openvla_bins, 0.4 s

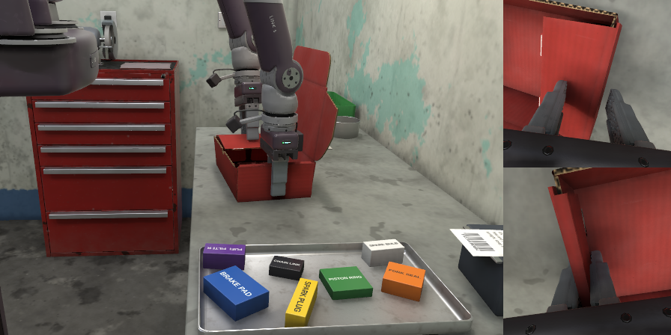R 50 40 923, -2 95 32, -24 -32 92, 13. L -4 -79 1115, 4 100 6, -24 -5 97, 49. Base. Camera 358, 3 -95 -32

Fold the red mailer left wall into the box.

128 128 128 128 128 128 17 128 146 136 169 126 137 132 128 128 128
